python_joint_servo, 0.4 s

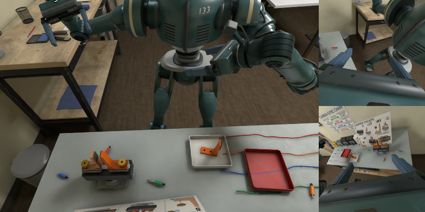R joints -9 71 66 125 -67 91 9, 329 -356 1222, 67 49 -56, 49 -86 -16, 110. L joints 62 38 -35 111 -53 89 -39, 337 62 1155, -40 -77 -49, -89 45 3, 110. Torso joints 396. Base. Camera 821 51 1502, -63 -17 -76, -19 98 -7
right.servo_j([-0.155, 1.238, 1.153, 2.188, -1.172, 1.582, 0.166])
right.gripper.move(0.110)
left.servo_j([1.080, 0.657, -0.619, 1.931, -0.922, 1.553, -0.689])
left.gripper.move(0.110)
torso.move(0.396)
base.move(0.000, 0.000, 0.000)

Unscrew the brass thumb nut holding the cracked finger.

right.servo_j([-0.155, 1.241, 1.153, 2.191, -1.172, 1.581, 0.170])
left.servo_j([1.077, 0.661, -0.616, 1.933, -0.920, 1.553, -0.690])
base.move(0.029, -0.038, -0.069)
